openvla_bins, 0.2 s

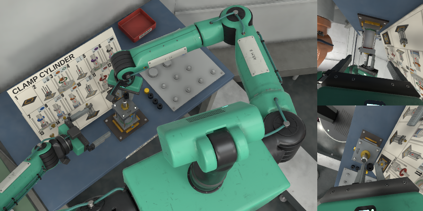R -116 -38 1435, -4 43 90, -96 -27 9, 27. L -218 61 1396, 72 -50 49, -67 -68 29, 110. Base. Camera 1436, 4 -42 -91

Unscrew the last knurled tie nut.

128 128 128 125 164 204 62 128 128 128 128 128 128 255 128 128 128
